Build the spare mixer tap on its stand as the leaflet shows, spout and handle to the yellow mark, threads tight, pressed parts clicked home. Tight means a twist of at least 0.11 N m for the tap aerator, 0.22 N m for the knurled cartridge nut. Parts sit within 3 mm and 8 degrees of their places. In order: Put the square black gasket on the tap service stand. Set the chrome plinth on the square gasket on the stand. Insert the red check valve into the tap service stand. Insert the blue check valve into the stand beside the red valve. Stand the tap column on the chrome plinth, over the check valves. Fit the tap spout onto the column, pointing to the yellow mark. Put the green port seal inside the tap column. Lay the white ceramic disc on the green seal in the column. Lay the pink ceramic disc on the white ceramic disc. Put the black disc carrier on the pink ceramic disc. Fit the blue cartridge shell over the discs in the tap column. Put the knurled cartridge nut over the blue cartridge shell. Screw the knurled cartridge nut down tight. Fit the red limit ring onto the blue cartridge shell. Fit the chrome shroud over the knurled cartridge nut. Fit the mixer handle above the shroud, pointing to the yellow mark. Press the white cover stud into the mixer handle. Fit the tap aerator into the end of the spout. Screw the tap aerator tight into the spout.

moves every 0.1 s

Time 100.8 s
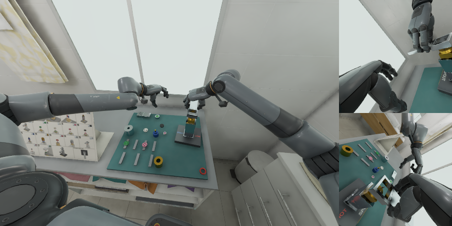C543 R531594363505596528403498523034t517521623i526572624m506572624r486543556e600565274 L486593380524594525434535434068t517496624i527411624m506411625r487460566e391541293 E515543

R500500499501500499500e502495500
R500501498502499498500e503495499
R499502498502499497500e501500499
R500503499502500498500
R500503499
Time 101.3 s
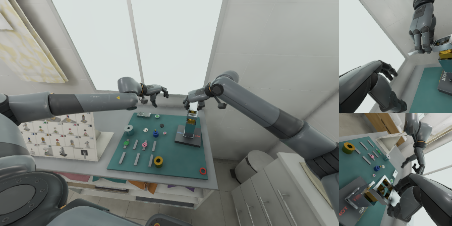C543 R531595362508595530403501523034t517521623i526572624m506572624r486543556e601565274 L486593380524594525434535434068t517496624i527411624m506411625r487460566e391541293 E515543

R500502499
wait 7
R500499500
R500500500
R500501500
R500503500
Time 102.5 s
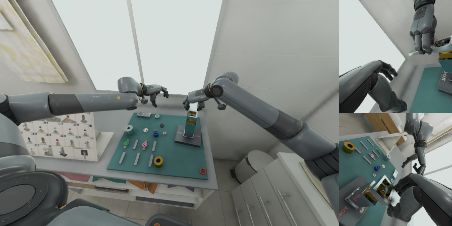C543 R531596362508595530403500523034t517521623i526572624m506572624r486543556e601565273 L486593380524594525434535434068t517496624i527411624m506411625r487460566e391541293 E515543

R500504500
R500505499
R500505499
R500505499
R500504500
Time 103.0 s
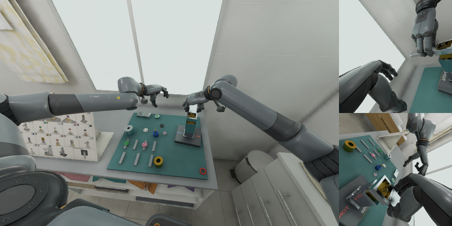C543 R531599362508595530403500523034t517521623i526572624m506572624r486543556e601567273 L486593380524594525434535434068t517496624i527411624m506411625r487460566e391541293 E515543

R500504500
R500504499
R500504499
R500504499501500500500
R500505500m500486496
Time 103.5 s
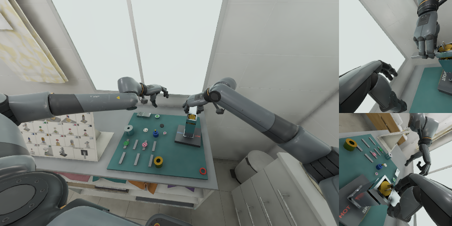C543 R531602362507595531403500523034t517521623i526572624m506572624r486543556e601568272 L486593380524594525434535434068t517496624i527411624m506411625r487460566e391541293 E515543

R500505500
R500504499
R500503499
hold
hold
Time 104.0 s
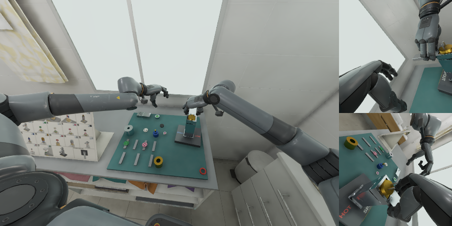C543 R531604362508595531403500523034t517521623i526572624m506572625r486543556e601569272 L486593380524594525434535434068t517496624i527411624m506411625r487460566e391541293 E515543

hold
R500500499t501515497i499492499m500493498
Rt501500500i500499500m500499500
Rt500499500i500501500m500501500
Rt500499500i500501500m500501500
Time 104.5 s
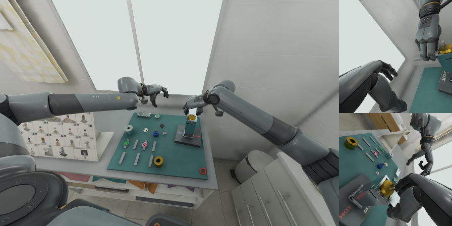C543 R531604362508595531403500523038t517519623i526573625m506573625r486543556e601569272 L486593380524594525434535434068t517496624i527411624m506411625r487460566e391541293 E515543

Rt500499500i500502500m500502500
Rt500498500i500503500m500503500
R500500499499500500500t500492500i501509500m500509499r500498504
R499500498t500487500i501514500m500513499r500499505
R499500496497500501500t500488500i501513500m500512499r500499505
R499500492495500501500i501507500r500499506
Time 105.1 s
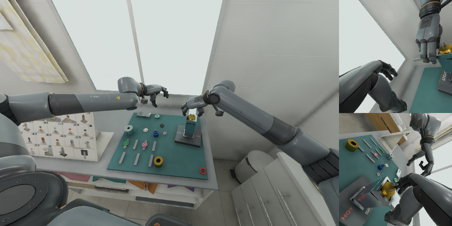C543 R530604361507596528403500523065t517506624i527588625m506587624r487542561e601569272 L486593380524594525434535434068t517496624i527411624m506411625r487460566e392541293 E515543

R498499487492500502500r500499505
R496499484490500502500r500499504
R496499482489500503500r500499503
R496500482489500503500
R497500486491500502500r500500501
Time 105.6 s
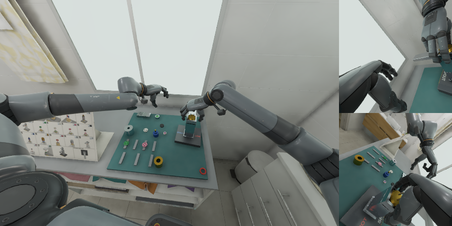C543 R528604352502599510403500523068t517504623i527589625m506589624r487540567e601569272 L486593380524594525434535434068t517496624i527411624m506411625r487460566e391541293 E515543

R498500490494500501500
R499500495497500501500
R500500498
hold
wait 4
Rt500506500i500495500m500495500
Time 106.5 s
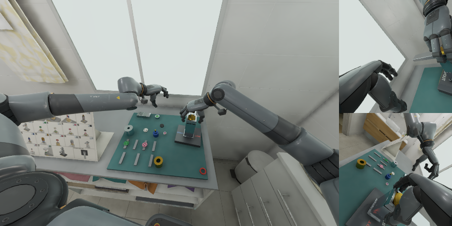C543 R528604349501600506403500523068t517504623i527589625m506589624r487540567e601569272 L486593380524594525434535434068t517496624i527411624m506411625r487460566e391541293 E515543

hold
Ri500495500m500495500
Rt500505500i500495500m500495500
Rt500504500i500495500m500495500
Rt500504500i500495500m500495500
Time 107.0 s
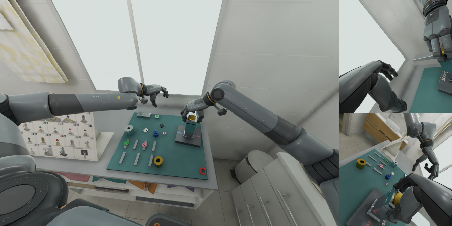C543 R528604349501600506403500523053t517512624i527581625m506581624r487540567e601569272 L486593380524594525434535434068t517496624i527411624m506411625r487460566e391541293 E515543

Rt500504500i500499500m500499500
Rt500504500i500501500m500501500
Rt500504500i500497500m500498500
Rt501515498i499491499m500491498r500500498
Rt502525495i499484498m500485497r500500497
Rt502528493i499484497m500484496
Rt502530493i499483497m500484496r500500497
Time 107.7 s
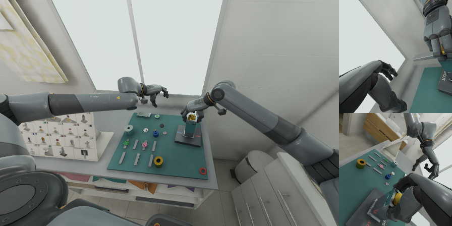C543 R528604349501600506403500523046t517516623i526579625m506579624r487540564e601569272 L486593380524594525434535434068t517496624i527411624m506411625r487460566e392541293 E515543

Rm500484496r500500497
hold
Rr500500497
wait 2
R500501500r500501497
R500503500
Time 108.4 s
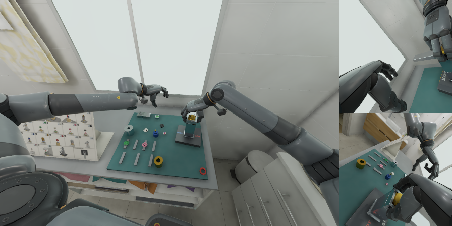C543 R528604350502600506403500523046t517516624i526578625m506579624r487541558e601569272 L486593380524594525434535434068t517496624i527411624m506411625r487460566e391541293 E515543

hold
R501504500
R501505500t503530492r500501499 L501500501
R501505500
hold
hold
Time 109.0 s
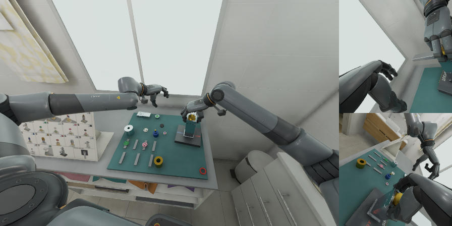C543 R528605350501600507403500523046t516516623i526578624m506579624r486542556e601569272 L486593380524594525434535434068t517496624i527411624m506411625r487460566e392541294 E515543

R500505500
hold
R501507500
R501508500
R501508500
R501509500 L500501501
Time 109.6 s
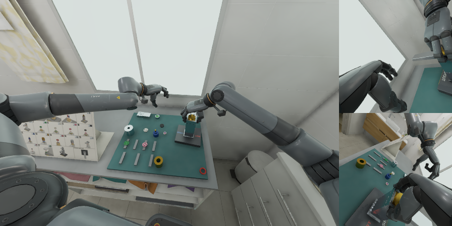C543 R528605350501600507403500523046t516516623i526578624m506578624r486542556e601570272 L486593380524594525434535434068t517496624i527411624m506411625r487460566e392541294 E515543

R501510500
hold
R500501501500500500500
R501501501499500500500
hold
Rt504530493r500501500
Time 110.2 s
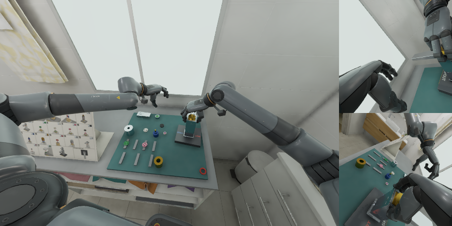C543 R528605350501600507403500523046t516516623i526578624m506578624r486542556e601570271 L486593380524594525434535434068t517496624i527411624m506411625r487460566e392541293 E515543

R500501499
hold
R500501500499500500500
R500501499 Le498506499
Le498514499
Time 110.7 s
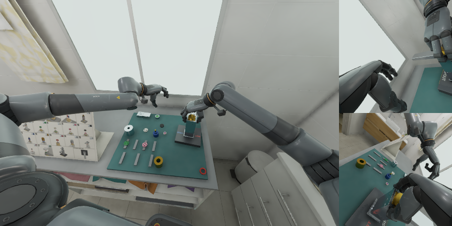C543 R528606350501600507403500523046t517516623i526578624m506578624r486543556e601570271 L486593380524594525434535434068t517496624i527411624m506411625r487460566e391542293 E515543

Le498519499
L501500500e498521499
Re499503501 Le499522498
Le500526498
Le501527498
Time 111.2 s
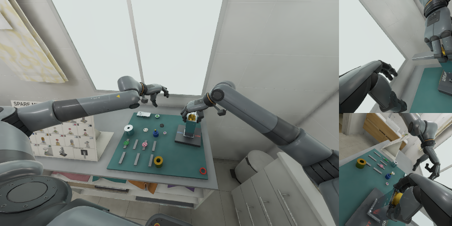C543 R528605350501600507403500523046t517516623i526578624m506578624r486543556e601569271 L486592380524594525434535434068t517496624i527411624m506411625r487460566e391553293 E515543

Le502530497
Le504533497
L501499501e507533498
Le506526498
L500500500
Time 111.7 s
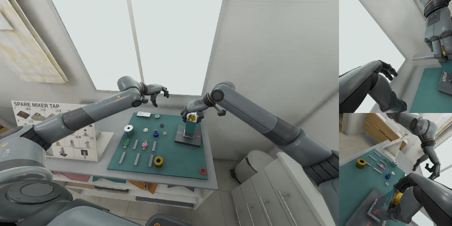C543 R528605350501600507403500523046t517516623i526578624m506578624r486543556e601570271 L486593380524594525434535433068t517496624i527411624m506411625r487460566e393569291 E515543

hold
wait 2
Li500499501m500502499
Lt500505500i500494501m500516494
Lt500511500i501489501m500534479
Lt500515498i501488499m500539462
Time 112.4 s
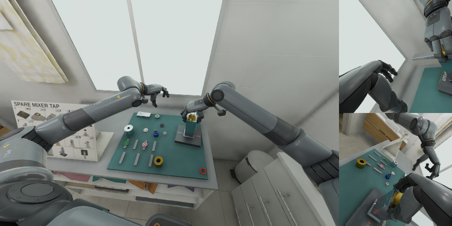C543 R528605350501600507403500523046t517516623i526578624m506578624r486543556e601570271 L486593380524594525434535433068t516501624i528404626m506428618r487460566e393570291 E515543

Lt501512498i501491498m500528461
hold
Lm500504490
Lt500501500m500501494
hold
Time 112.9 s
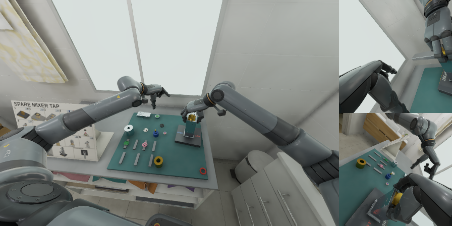C543 R528605350501600506403500523046t517516623i526578624m506578624r486543556e601570271 L486593380524594525434535433069t517513622i529399625m506456579r487460566e393570291 E515543

Rt504529494i499485498m500486497 Lt500497501i500498500
Rt502514498i499493499m500493499 L497502498500497500500t500489502i500504500
Rt500499500i500501500m500499500 L491506495499491501500i499510500
R501500500m500501500 L484511490497483503500t500489501i499512499
Rt500499500i500502500m500502500 L478515485496475503500t500491497i499511494
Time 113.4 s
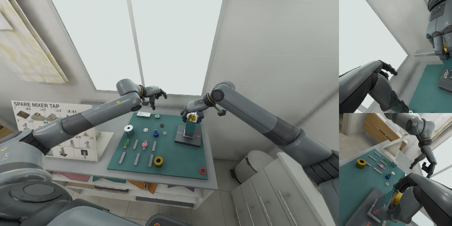C543 R528605349501600506403500523049t517514623i527580625m506579624r486543556e601570271 L482595378519595526443532424053t517502624i528408625m506456575r487460566e392572288 E515543

Rt500499500i500502500m500502500 L474518483495471503500t500490492i499511487
Rt500497500i500503500m500503500 L472519484495469503500t500489487i499511486
Rt500491500i501508500m500509500r500498504 L472519485494469502500t500489486i499510489
Rt500493500r500499505 L472520486494468501500t500490490i500504495
R500494500500502500500i500503500m500504500r500499505 L472520487494468501500t500496496i500503499
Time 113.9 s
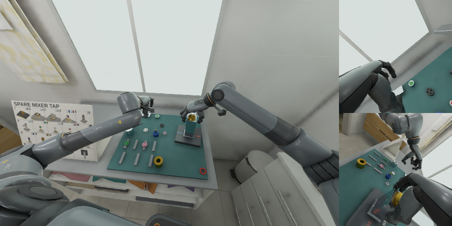C543 R528605350501600506403500523064t517507624i527587625m506588624r487542559e601570271 L466605369502598522493522403028t518485609i527425609m506456575r487460566e391580281 E515543

R500486500500505501500t500499500r500499505 L472521487493469501500t500497499i500502500
R500476501500510502500i500499500r500499505 L471520484493469500500m500500499
R502467502500514503500r500499504 L470520478493468499500t500494499i500505499m500500497r500500498
R510461511501520504500 L469520470494469498500t500499499i500502499m500500499r500500501
R520461522502527505500 L467520463494469498500i500499500m500500501r500500501
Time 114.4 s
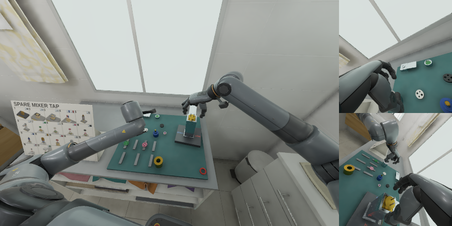C543 R530591352499600506410496544065t517506623i527587625m506588624r487541566e604566270 L450616358496599510548510413020t518479607i526429608m506456573r487460566e393589277 E515543

R530470529502530505500r500500501 L467520458494470498500t500502500e496512475
R537483530503530505500 L468519458495471497500m500500501e495511471
R538490520504531505500 L474518465496476497500e497510473
R535492502505531504500 L482516475497484498500
R531491486505531504500 L491511486498492500500
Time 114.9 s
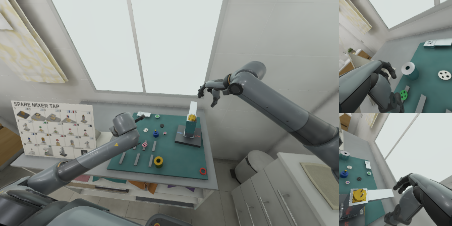C543 R546582363495599513445487582065t517506623i527587625m506588624r487541567e610564264 L436625340499600502581502442024t517481607i526426609m506456575r487460567e391594262 E515543

R527491475506532504500 L496505494
R525492471506532502500 L499502499499499500500
R524494470506532501500
R520501470506532501500 L500500500
R516509469506531500500e505507485
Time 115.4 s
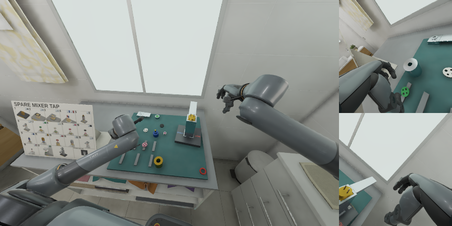C543 R562578349503596527507473596065t517506623i527587625m506588624r487541567e618567249 L434628337500600500584500446024t517481607i526426609m506456575r487460567e391595261 E515543

R510516474504525500500
R503522481503518499500
R499519490501511499500
R498510496
hold
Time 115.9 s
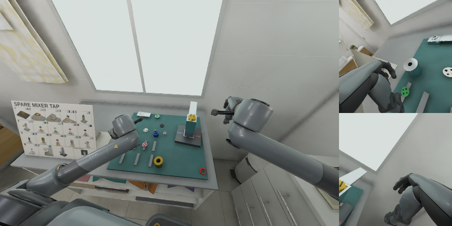C543 R564585340512594531534467588065t517506623i527587625m506588624r487541567e618572247 L434628337500600500584500446024t517481607i526426609m506456575r487460567e391595261 E515543

hold
hold
hold
L500501500
L500505500
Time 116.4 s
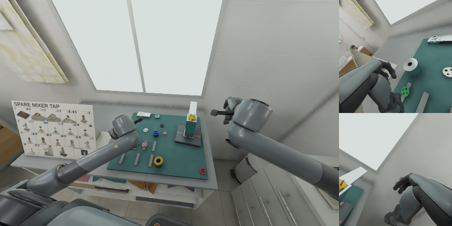C543 R564585340512595530534468588065t517506623i527587625m506588624r487541567e618572247 L434628337500600500584501446024t517481607i526426609m506456575r487460567e391595261 E515543

L501510499
L501517499
L500522499
L500521499
L500518499
